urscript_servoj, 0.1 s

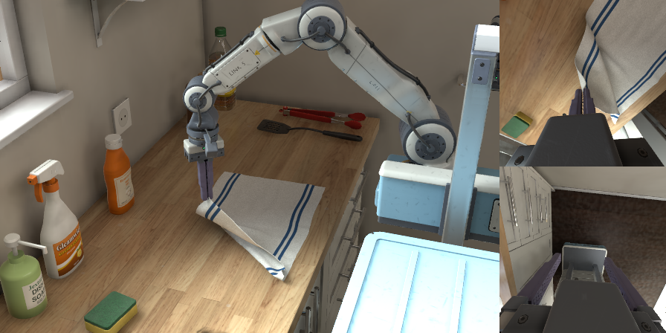R joints -36 22 107 0 52 36, 607 54 1109, 0 0 -100, 0 -100 0, 80. L joints 104 38 92 -2 51 -62, 156 643 1050, -2 -1 -100, 66 -75 -1, 1. Torso joints 813. Camera -1005 106 1850, 81 30 -50, 34 -94 -2
servoj([-0.6312, 0.3778, 1.8637, 0.0010, 0.9001, 0.6313]) # right
rq_move(0) # right
servoj([1.8211, 0.6566, 1.6074, -0.0343, 0.8842, -1.0810]) # left
rq_move(250) # left
set_torso([0.813])

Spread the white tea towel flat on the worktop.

servoj([-0.6317, 0.3780, 1.8634, 0.0000, 0.9004, 0.6325]) # right
servoj([1.8881, 0.8316, 1.3953, -0.0541, 0.9133, -1.1095]) # left
rq_move(255) # left
